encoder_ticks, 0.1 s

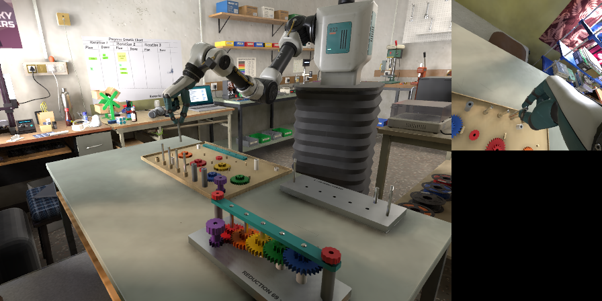R joints 40 9 78 -9 -85 25, 615 -346 1002, 0 0 -100, 86 -51 0, 0, tips 16 39 124, 16 57 125, 6 45 63, -10 43 56, -22 42 51. Torso joints 405. Base. Camera 1233 266 1160, -78 -55 -30, -56 82 -3
2508,2146,2940,1941,1082,2334,0,16,39,124,16,57,125,6,45,63,-10,43,56,-22,42,51,405,0,0,2048

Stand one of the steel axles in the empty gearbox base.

2520,2066,2914,1831,1075,2401,0,16,45,122,16,50,123,6,45,63,-10,43,56,-22,42,52,405,0,0,2048
